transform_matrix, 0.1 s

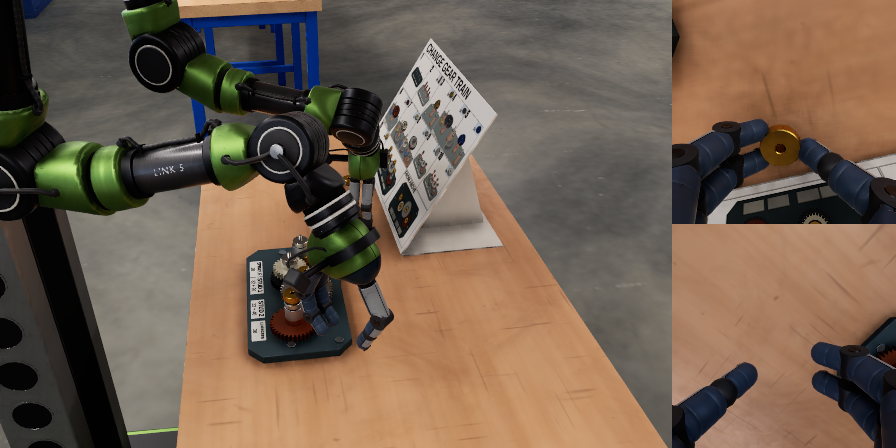R 391 -340 160, 0 0 -100, -72 69 0, 38, tips 0 -28 145, 12 27 146, -12 27 147. L 480 120 40, 0 0 -100, 32 95 0, 18, tips 0 17 144, 12 -19 147, -12 -17 146. Base. Camera 327 -951 698, 8 84 -53, 99 -10 -2
right matrix: -0.693 -0.721 0.001 0.391 -0.721 0.693 -0.002 -0.340 0.000 -0.002 -1.000 0.160; gripper: 0.038; thumb: 0.000 -0.028 0.145; index: 0.012 0.027 0.146; middle: -0.012 0.027 0.147
left matrix: -0.947 0.321 0.000 0.480 0.321 0.947 0.000 0.120 0.000 -0.001 -1.000 0.040; gripper: 0.018; thumb: 0.000 0.017 0.144; index: 0.012 -0.019 0.147; middle: -0.012 -0.017 0.146
base: 0.000 0.000 0.000

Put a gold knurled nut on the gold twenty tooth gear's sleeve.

right middle: -0.012 0.028 0.147
left matrix: -0.946 0.325 -0.001 0.472 0.325 0.946 0.000 0.113 0.001 -0.001 -1.000 0.065; gripper: 0.004; thumb: 0.000 0.006 0.140; index: 0.012 -0.010 0.144; middle: -0.012 -0.008 0.143
